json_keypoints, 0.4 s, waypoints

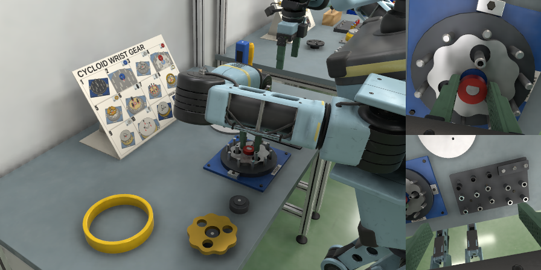R 383 -201 268, 0 0 -100, 0 -100 0, 110. L 389 17 58, 0 0 -100, -100 1 0, 35. Base. Camera 12 855 688, 46 -70 -54, -84 -54 0
{"right": {"points": [382.9, -200.8, 388.5, 382.9, -135.8, 268.5, 382.9, -265.8, 268.5]}, "left": {"points": [388.4, 16.6, 177.9, 361.2, 17.1, 57.8, 416.3, 16.7, 58.0]}, "base": [0.0, 0.0, 0.000]}

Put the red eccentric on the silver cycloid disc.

{"left": {"points": [388.3, 16.5, 171.8, 365.6, 16.8, 51.8, 411.2, 16.5, 51.8]}, "base": [-0.2, -0.1, 0.000]}
